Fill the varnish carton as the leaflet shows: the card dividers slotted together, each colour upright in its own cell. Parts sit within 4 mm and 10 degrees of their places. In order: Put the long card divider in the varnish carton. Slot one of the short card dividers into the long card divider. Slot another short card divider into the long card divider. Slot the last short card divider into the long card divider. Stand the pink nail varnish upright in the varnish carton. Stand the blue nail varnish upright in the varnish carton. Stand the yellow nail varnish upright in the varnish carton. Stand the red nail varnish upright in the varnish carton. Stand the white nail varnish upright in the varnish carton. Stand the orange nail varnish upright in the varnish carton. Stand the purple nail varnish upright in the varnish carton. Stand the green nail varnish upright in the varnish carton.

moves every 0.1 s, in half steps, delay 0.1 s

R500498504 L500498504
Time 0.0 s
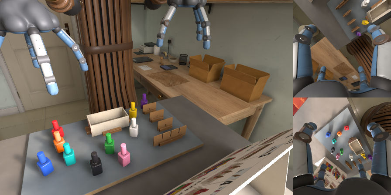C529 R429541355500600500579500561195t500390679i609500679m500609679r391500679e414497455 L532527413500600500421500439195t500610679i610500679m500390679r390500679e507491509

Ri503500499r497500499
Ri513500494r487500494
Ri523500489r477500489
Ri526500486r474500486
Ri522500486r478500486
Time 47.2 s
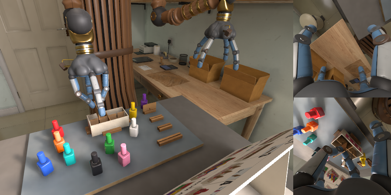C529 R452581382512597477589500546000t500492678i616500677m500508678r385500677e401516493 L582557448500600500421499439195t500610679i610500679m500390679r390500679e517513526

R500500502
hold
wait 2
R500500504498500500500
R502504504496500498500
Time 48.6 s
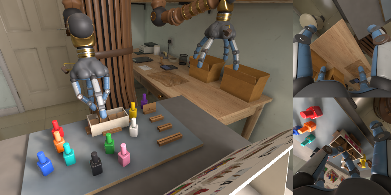C529 R452584382513596475589500546000t500492678i616500677m500508678r385500677e400516495 L582557448500600500421499439195t500610679i610500679m500390679r390500679e517513526

R500504502
R500504500
R498508502
R498508502
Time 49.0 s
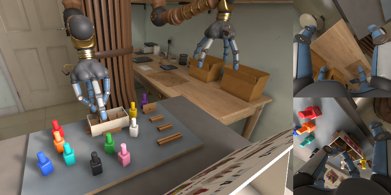C529 R452585382513596475589500546000t500492678i616500677m500508678r385500677e401516495 L582557448500600500421499439195t500610679i610500679m500390679r390500679e517513526

R500508502
R500508502
R500510502
R500510502
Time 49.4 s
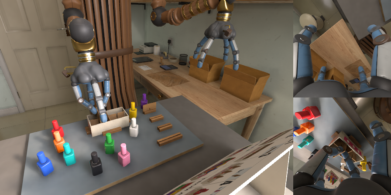C529 R452588382513596475589500546000t500492678i616500677m500508678r385500677e401516495 L582557448500600500421499439195t500610679i610500679m500390679r390500679e517513526

R500508502
R500506502
R500508504
R500508504
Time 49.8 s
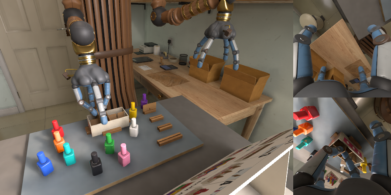C529 R452590382513596475589500546000t500492678i616500677m500508678r385500677e401516494 L582557448500600500421499439195t500610679i610500679m500390679r390500679e517513526

R500508502
R500498502
Rm500480487
hold
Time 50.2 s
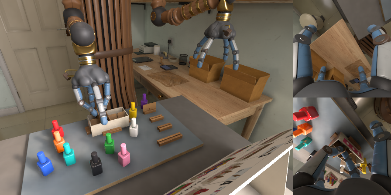C529 R452590382513596475589500546000t500492678i616500677m500508678r385500677e400516495 L582557448500600499421499439195t500610679i610500679m500390679r390500679e517513526

hold
hold
hold
hold
R498502500
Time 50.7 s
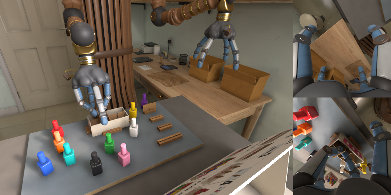C529 R452590382513596475589500546000t500492678i616500677m500508678r385500677e400516495 L582557448500600500421499439195t500610679i610500679m500390679r390500679e517513526

R498504500
R498506500
R498506502
R500504502
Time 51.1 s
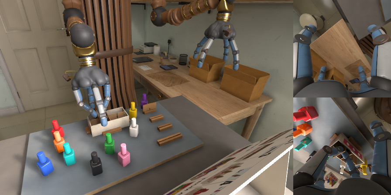C529 R452592382513596475589500546000t500492678i616500677m500508678r385500677e401516494 L582557448500600500421499439195t500610679i610500679m500390679r390500679e517513526

R500504504
R498506504
R498506502
R500504502
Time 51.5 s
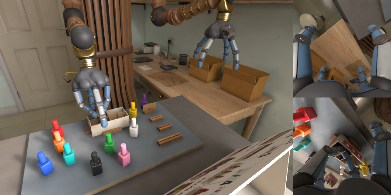C529 R452593382513596475589500546000t500492678i616500677m500508678r385500677e401516494 L582557448500600500421499439195t500610679i610500679m500390679r390500679e517513526

R500502502
R500500502
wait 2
Rt500509495m500487493
Rt500501499m500498499
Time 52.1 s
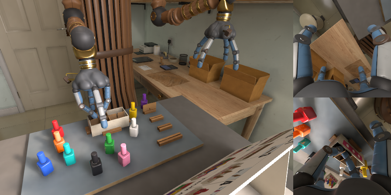C529 R452594382513596475589500546000t500492678i616500677m500508678r385500677e401516494 L582557448500600500421499439195t500610679i610500679m500390679r390500679e517513526

Rt500499500m500501500
Rt500499500
Rt500498499m500502499
Rt500498499m500502499
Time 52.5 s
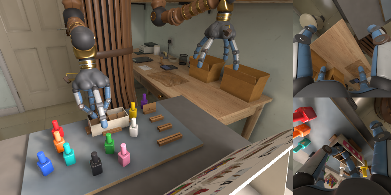C529 R452594382513596475589500546001t500490679i616500677m500510679r385500677e401516494 L582557448500600500421499439195t500610679i610500679m500390679r390500679e517513526

Rt500496499m500504499
Rt500497500i504500498m500504500r496500498
Rt500497501i516500492r484500491
Ri521500488m500502501r483500491
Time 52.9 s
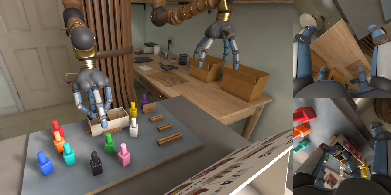C529 R452594382513596475589500546008t500486678i617500676m500514678r383500676e401516494 L582557448500600500421499439195t500610679i610500679m500390679r390500679e517513526

Ri520500488r483500490
Ri514500489m500501501r485500490
Ri510500492r487500490
Ri505500495
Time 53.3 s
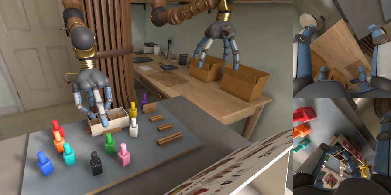C529 R452594382513596475589500546011t500485679i640500663m500516679r361500664e401516494 L582557448500600500421499439195t500610679i610500679m500390679r390500679e517513526

Ri505500496r496500496
Ri505500496r496500496
R500492500i503500497
R500484500i504500497
